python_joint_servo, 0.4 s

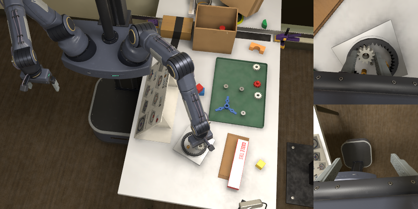R joints -14 11 5 95 -20 81 24, 409 -177 439, 0 0 -100, 0 -100 0, 110. L joints 30 55 -17 78 -7 32 1, 454 524 53, 3 7 -100, 56 -83 -5, 39. Torso joints 585. Base. Camera 1100 454 1792, -44 -9 -90, -13 99 -4
right.servo_j([-0.241, 0.197, 0.090, 1.664, -0.352, 1.410, 0.410])
right.gripper.move(0.110)
left.servo_j([0.526, 0.959, -0.300, 1.359, -0.126, 0.555, 0.017])
left.gripper.move(0.039)
torso.move(0.585)
base.move(0.000, 0.000, 0.000)

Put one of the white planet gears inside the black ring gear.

left.servo_j([0.569, 0.984, -0.260, 1.283, -0.106, 0.656, -0.023])
left.gripper.move(0.029)
